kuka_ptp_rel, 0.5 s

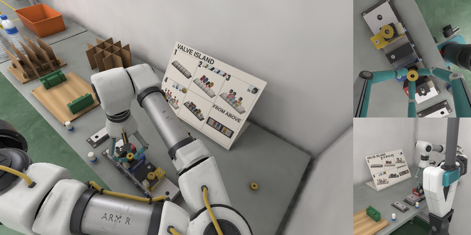R joints 87 65 -68 138 -81 102 132, 301 -201 112, -1 1 -100, -52 86 1, 19, tips 0 -16 199, 14 10 199, -13 7 199. Torso joints 300. Base. Camera 134 -532 696, 51 42 -75, 65 -76 2

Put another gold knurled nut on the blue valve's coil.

PTP_REL {A1 -0.01, A2 0.12, A3 0.03, A4 0.13, A5 0.04, A6 -0.02, A7 0.01}
GRIP(28.2)
SET_thumb({thumb_x -0.5, thumb_y -9.4, thumb_z 1.8})
SET_index({index_x 11.0, index_y 7.2, index_z 2.9})
SET_middle({middle_x -10.1, middle_y 5.3, middle_z 2.5})
